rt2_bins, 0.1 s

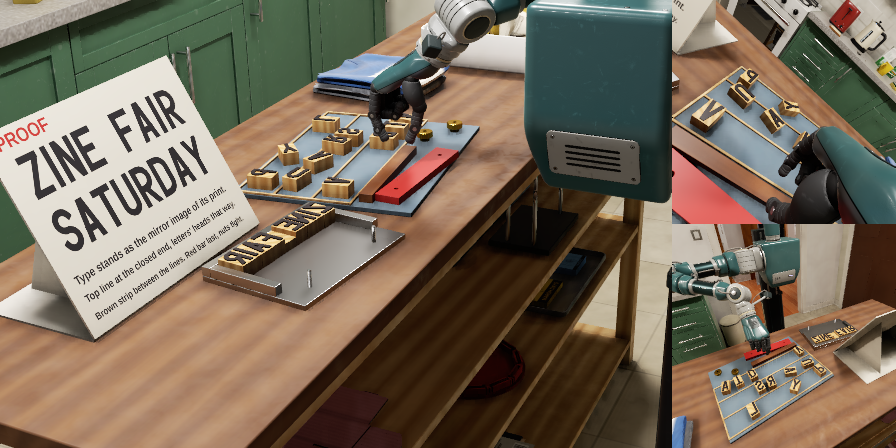R 441 -239 64, 0 1 -100, 99 11 0, 15, tips 15 26 124, 16 67 125, 6 44 74, -10 40 66, -22 39 60. Base. Camera -291 1236 664, 45 -79 -41, -88 -48 -5

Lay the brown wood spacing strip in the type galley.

0 128 128 124 128 128 128 216 128 128 128 128 128 128 128 128 128 128 128 128 128 128 128 128 128 128
